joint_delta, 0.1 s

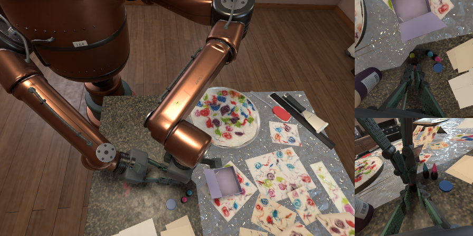R joints 102 -10 -132 35 -133 -27 -96, 626 368 24, 16 84 -51, 98 -19 0, 19. L joints 77 69 -80 93 94 -77 -77, 628 382 68, 0 -1 -100, 90 -44 0, 5. Torso joints 458. Camera 763 323 684, -49 10 -87, 8 99 7

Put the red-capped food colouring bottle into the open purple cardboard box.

R498497497494498499506482 L488498516498495491169495
